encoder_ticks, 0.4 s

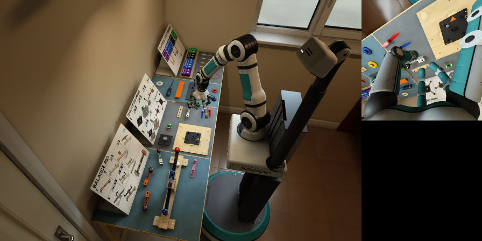R joints 43 22 126 1 32 -53, 363 -281 185, 0 1 -100, 99 16 0, 36, tips 0 -26 146, 112 -37 129, 15 21 147, -15 21 146, -113 -37 129. Torso joints 780. Base. Camera 279 887 1378, 12 -64 -76, -98 -19 1
2539,2297,3486,2055,2412,1445,36,0,-26,146,112,-37,129,15,21,147,-15,21,146,-113,-37,129,780,0,0,2048

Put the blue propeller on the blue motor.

2618,2437,3380,2046,2375,1348,36,0,-26,146,112,-37,129,16,21,147,-15,22,147,-113,-37,130,780,0,0,2048
